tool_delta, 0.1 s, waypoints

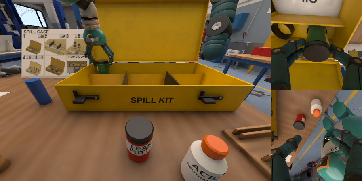R 106 6 69, -32 93 -18, 50 0 -87, 69, tips 0 -44 145, 12 43 147, -12 43 147. L -168 108 459, 0 97 26, -100 0 0, 50, tips 0 35 145, 12 -31 146, -12 -33 146. Base. Head 0 30. Camera 1066, 0 50 87, 100 0 0

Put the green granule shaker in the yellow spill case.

R500499500501500501501t500500500i500500501m500500501 L501500505500500500486t500484496i500512497m500513497 B500500500 E502498
